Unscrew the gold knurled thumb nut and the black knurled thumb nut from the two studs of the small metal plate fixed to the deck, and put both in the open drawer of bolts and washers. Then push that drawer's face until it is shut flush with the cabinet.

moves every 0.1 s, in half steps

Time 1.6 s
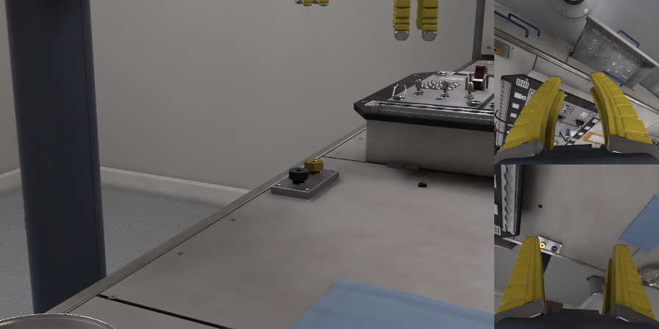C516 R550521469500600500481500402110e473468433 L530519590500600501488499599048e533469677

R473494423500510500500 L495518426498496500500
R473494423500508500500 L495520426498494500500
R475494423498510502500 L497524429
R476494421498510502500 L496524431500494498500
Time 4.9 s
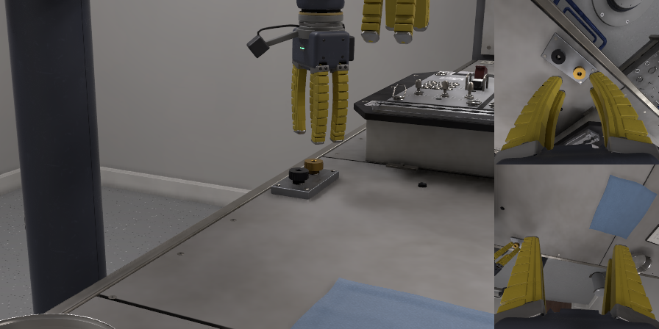C516 R539518434500600500467499406110e454465422 L527562511500600500469500595042e522493597

L499512504500498500500
L499512504500496500500
L499512504
L499512504500498500500
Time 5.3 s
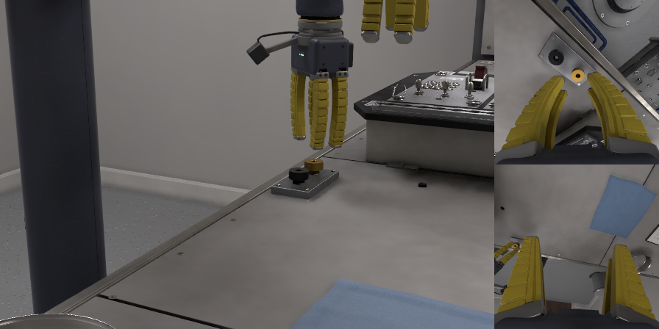C516 R539518434500600500467499406110e454465422 L527565512500600500466500594039e522495597

L500512502500498500500
L500512502500496500500
L500512502
L500512502500498500500
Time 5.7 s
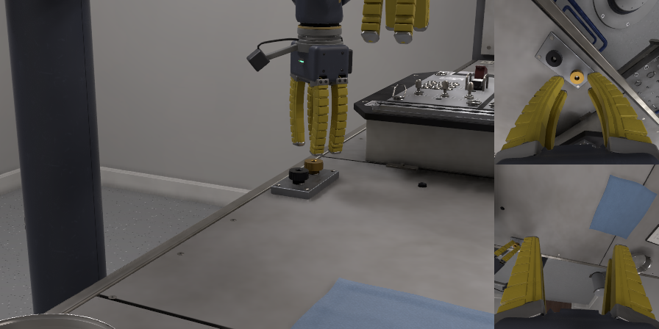C516 R539518434500600499467499406110e454465422 L527567513500600500465500594039e522496598

L500512502500498500500
L500512502
L500512502500498500500
L500512502
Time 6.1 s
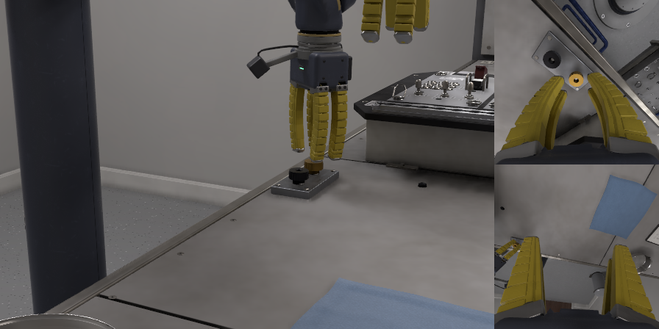C516 R539518434500600499467499406110e454465422 L527570513500600500463500593039e521498598

L500512500500498500500
L500510500
L500510500
L500512500
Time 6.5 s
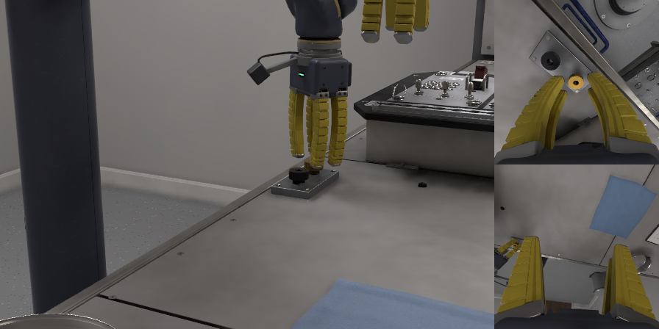C516 R539518434500600499467499406110e454465422 L527572513500600500463499593039e520499598

L500512500
L500512500
L500510500
L500510500
